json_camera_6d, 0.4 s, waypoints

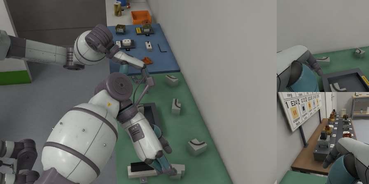R 88 191 706, 57 58 57, 9 65 -75, 31, tips 21 23 153, 22 93 154, 8 54 93. L -6 -5 999, 13 97 19, -98 15 -13, 34, tips 21 -21 153, 21 -95 154, 8 -55 93. Camera 718, 0 -78 -63
{"right": {"position": [0.088, 0.191, 0.706], "rotation": [0.814, -0.483, -0.323, 0.089, 0.653, -0.752], "gripper": 0.031, "thumb": [0.021, 0.023, 0.153], "index": [0.022, 0.093, 0.154], "middle": [0.008, 0.054, 0.093]}, "left": {"position": [-0.006, -0.005, 0.999], "rotation": [0.159, 0.169, -0.973, -0.979, 0.152, -0.134], "gripper": 0.034, "thumb": [0.021, -0.021, 0.153], "index": [0.021, -0.095, 0.154], "middle": [0.008, -0.055, 0.093]}}

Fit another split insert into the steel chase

{"right": {"position": [0.094, 0.193, 0.716], "rotation": [0.829, -0.452, -0.329, 0.053, 0.650, -0.758], "gripper": 0.031, "thumb": [0.022, 0.024, 0.153], "index": [0.021, 0.093, 0.154], "middle": [0.008, 0.054, 0.093]}, "left": {"position": [-0.006, -0.016, 1.003], "rotation": [0.152, 0.169, -0.974, -0.981, 0.147, -0.128], "gripper": 0.034, "thumb": [0.021, -0.020, 0.153], "index": [0.022, -0.096, 0.154], "middle": [0.009, -0.055, 0.093]}}
